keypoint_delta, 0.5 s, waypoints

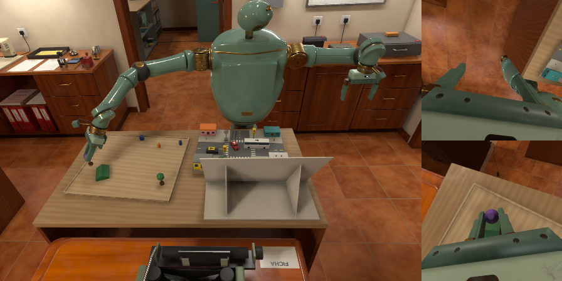R -565 710 848, -48 82 -31, -54 1 84, 28. L 622 570 1027, 0 100 0, -100 0 2, 110. Base. Camera 812, -3 61 79, 100 4 0

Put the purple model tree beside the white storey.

R499500501495500507505500492 L499500500 B500529499
